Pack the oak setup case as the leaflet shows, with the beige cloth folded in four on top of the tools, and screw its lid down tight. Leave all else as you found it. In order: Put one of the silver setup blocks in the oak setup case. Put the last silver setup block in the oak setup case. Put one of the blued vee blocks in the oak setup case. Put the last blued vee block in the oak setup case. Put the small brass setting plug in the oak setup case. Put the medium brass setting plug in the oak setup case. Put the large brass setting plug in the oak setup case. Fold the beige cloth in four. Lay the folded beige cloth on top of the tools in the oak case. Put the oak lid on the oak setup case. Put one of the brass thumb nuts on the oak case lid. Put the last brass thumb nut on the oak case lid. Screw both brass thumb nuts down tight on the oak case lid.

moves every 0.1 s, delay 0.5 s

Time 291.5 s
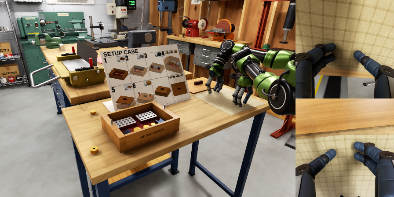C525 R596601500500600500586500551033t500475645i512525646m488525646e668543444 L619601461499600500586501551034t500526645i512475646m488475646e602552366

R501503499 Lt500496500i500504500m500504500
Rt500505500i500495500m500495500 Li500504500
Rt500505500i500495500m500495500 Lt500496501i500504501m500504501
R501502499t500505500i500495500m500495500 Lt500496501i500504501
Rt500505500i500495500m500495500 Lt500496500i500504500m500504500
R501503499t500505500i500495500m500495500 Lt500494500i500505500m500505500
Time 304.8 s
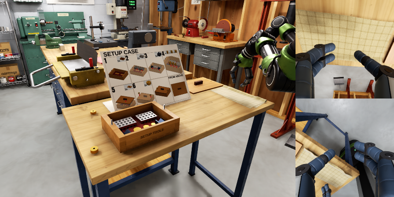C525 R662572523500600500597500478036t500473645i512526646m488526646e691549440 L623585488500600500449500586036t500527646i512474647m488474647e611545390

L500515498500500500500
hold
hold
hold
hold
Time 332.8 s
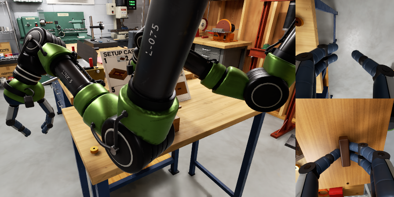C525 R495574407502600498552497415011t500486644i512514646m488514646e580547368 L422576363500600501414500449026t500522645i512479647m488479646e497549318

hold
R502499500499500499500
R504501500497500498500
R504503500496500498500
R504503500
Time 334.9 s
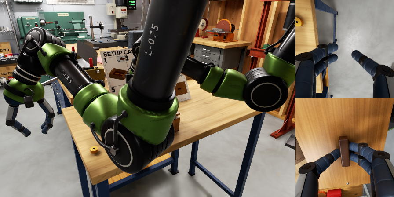C525 R495581407504600494552493415011t500485644i512514646m488514646e581547368 L421576363500600501414501449026t500522645i512479647m488479646e497549318

Ri500479490m500479490
R501501500t500511496i500490496m500490496
Rt500499500i500500501m500500501
Rt500498500i500502500m500502500
Rt500497500i500502500m500502500
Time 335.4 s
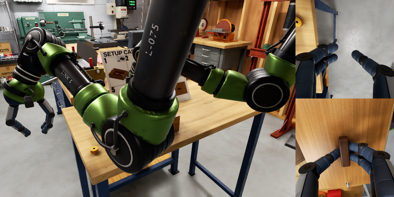C525 R495583407504600494552493415012t500485645i512515646m488514646e581548368 L422576363500600501414500449026t500522645i512479647m488479646e497549318

Rt500497500i500503499m500503499
Rt500491500i500509500m500509500
Rt500487500i500512500m500512500
Rt500486500
Rt500488500
Rt500491501
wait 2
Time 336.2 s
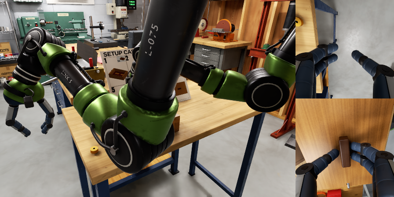C525 R494584407504600494552493415029t500476645i512523646m488523646e581548368 L421576363500600501414500449026t500522645i512479647m488479646e497549318

R502495500t500498501 L499499495500499500500
R502486500t500499501 L496498487500497500500
R497475496t500503500 L490496473500494500500
R490466489t500505500 L485495460500491500500
R478468477501500500500t500505499 L480494449500489500500
R466477466 L477494441500488500500
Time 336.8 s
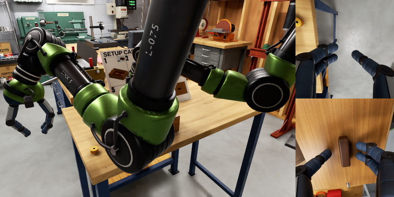C525 R494583407504600494552493415046t500465645i512529646m488529646e581548368 L422576363500600501414500449026t500522645i512479647m488479646e497549318

R457488457501500500500t500502500 L477494440499487500500
R453495453501500501500 L479495444499488501500
R453502452501500501500 L483496454499490501500
R453508452502500501500 L488496466499492501500
R457516455 L493497479
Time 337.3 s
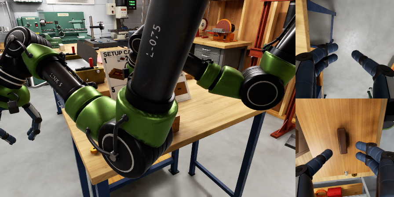C525 R490573403503600494552493415043t500469645i512529646m488529646e574545368 L415574348500600501420501440026t500522645i512479647m488479646e496550314

R464523460501500502500 L497498490
R474526471
R484524481
R492517491
hold
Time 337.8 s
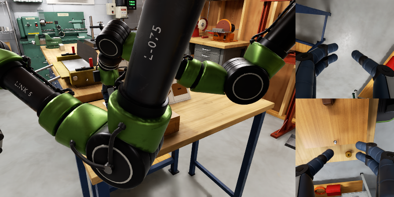C525 R468573383504600497552495415042t500470646i512529646m488529646e558537362 L406573328500600501430501428026t500522645i512479647m488479646e493549310

hold
L501499499
hold
R501499499501500500500
hold
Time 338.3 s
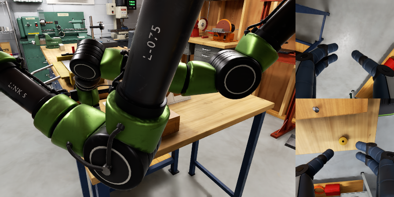C525 R458582373502600497552497415042t500470646i512529646m488529646e553533359 L406573326500600500431500428026t500522645i512479647m488479646e493549310

R501501500t500501500
R501507501t500505499i500497500m500497500
R501515502t500501500i500499500m500499500
R500525502t500506498i500495499m500495499
R499531502t500499500i500499500m500499500
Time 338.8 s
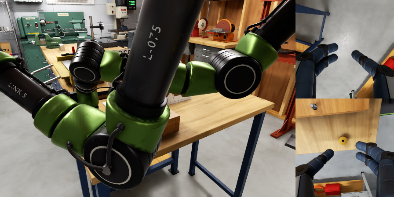C525 R458583373502600498552497415042t500470646i512529646m488529646e553533359 L406573326500600500431500428026t500522645i512479647m488479646e492549310

R499531502500499501500
R500527502
R501522501
R501517500m500501500
R501510499
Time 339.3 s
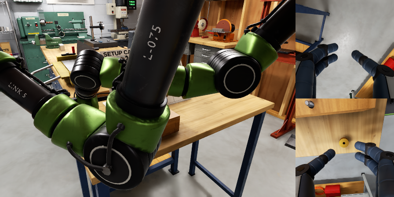C525 R458591374502600498552497415034t500474644i512526646m488526646e552533359 L406573326500600500431500428026t500522645i512479647m488479646e492549310

hold
hold
hold
R502500500
R503500499t500508500i500491500m500491500
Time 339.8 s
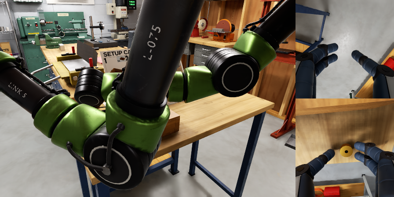C525 R457600374502600498553497415037t500472645i512526646m488527646e552532359 L406573326500600500431500428026t500522645i512479647m488479646e492549310

R504500498500501500500t500511500i500489500m500488500
R504499498t500503500i500499500m500499500
Rt500507498i500494498m500494498
Rt500516494i500487496m500488496
Rt500526488i500479492m500479492
Rt500523489i500481493m500480493
Ri500482493m500480492
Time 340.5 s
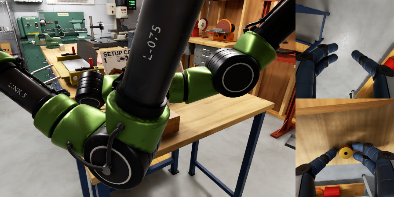C525 R458601374502600498552497415023t500479645i512519647m488519647e552532359 L406573326500600500431500428026t500522645i512479647m488479646e492549310

hold
Rt500520491i500483493m500481492
Rt500519491
R501497500 L502499501500499500500
R502489500 L504499506501494503500
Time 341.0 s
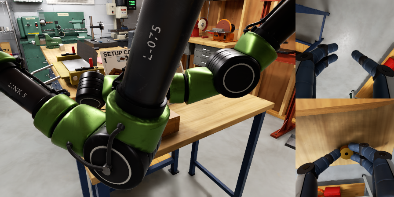C525 R458601374502600498552497415014t500485643i512515645m488517646e552533359 L406573326500600500431500428026t500522645i512479647m488479646e492549310

R504478502 L506499513503488508500
R512464507500502500500t500518492i500484494m500482493 L510501523507479514500
R522452514500505500500 L514502532511471518500
R532445522500507500500 L517503540516465520500
R541446528500508500500 L518503544522462520500
R549455535501509500500 L518504546528462519500
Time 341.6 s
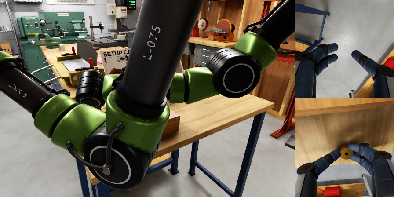C525 R458599374502600498552497415014t500485643i512515645m488517646e553533359 L406573327498600501434499425026t500522645i512479647m488479646e493550311

R555467539501509500500t500517493 L518505546533462517500
R559481541501509499500 L517505547536464512500
R561490542500509499500 L516504547538466507500
R562496543500509499500 L516504545537469500500
R563499544500509500500t500517493i500486494m500484494 L515503542535473495500
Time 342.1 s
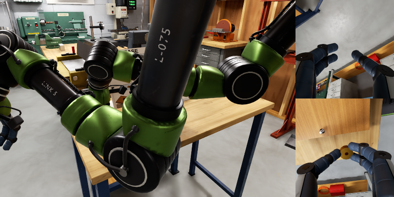C525 R469579382501600498545498411014t500485643i512515646m488517646e563540362 L411574343468594514474506404026t500522645i512479647m488479646e503551310

R564502543501509500500 L514503538531477491500
R564503543501509499500t500516493i500487494m500485494 L512503534527480489500
R565502542501509499500 L511503531524482487500
R565500543501509499500i500487495 L510503530521483486500
R564499543501508500500 L509502530519483484500
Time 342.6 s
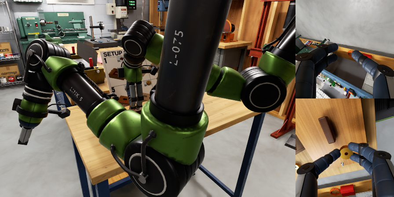C525 R492572398500600498534498406014t500484643i512515646m488516646e577546365 L417576362445576534516550415026t500522645i512479647m488479646e509552307

R562499543501508500500 L508501531517483483500
R562499543501508500500 L508501533516482480500
R562500543501509499500 L509501536514480477500
R560500541501508499500 L510501540512476472500
R555500538501508499500 L511502545510472469500
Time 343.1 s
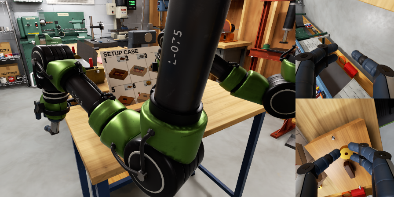C525 R520572416500600499521499402014t500484643i512515645m488516646e595551366 L423578378444569545549572450026t500522645i512479647m488479646e508552308

R543499529501506500500 L513502549507468466500
R531500520501504500500 L515502552504464465500
R517500511 L515501554500461466500
L515502556497458468500
L515503555493456471500
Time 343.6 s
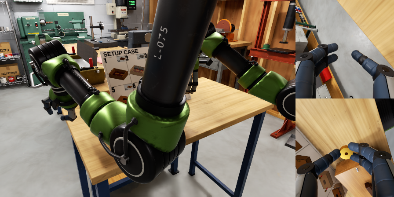C525 R549572436500600499508499400014t500484643i512515646m488516646e606553363 L427579395455577544583555489026t500522645i512479647m488479646e498549318

L515503554491456474500
R501499499 L514502550489458479500
L513501544488461484500
L511501534489469489500
L508501524492477493500
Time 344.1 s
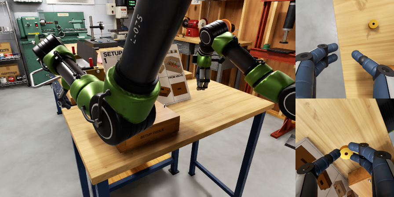C525 R559573443499600500503500400014t500484643i512515646m488516646e608553362 L433580416475593528592514536026t500522645i512479647m488479646e488543331

L504500513496487497500
L502500505
hold
hold
hold
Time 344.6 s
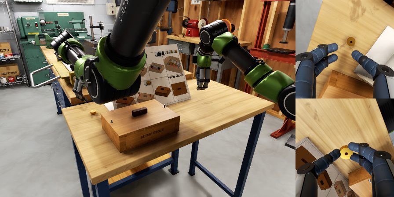C525 R559572443500600500503500400014t500484643i512515646m488516646e608553362 L439582436496600502557501582026t500522645i512479647m488479646e482532350

hold
Rt500515494i500486494
R500500499 L500499499
L499499498
hold
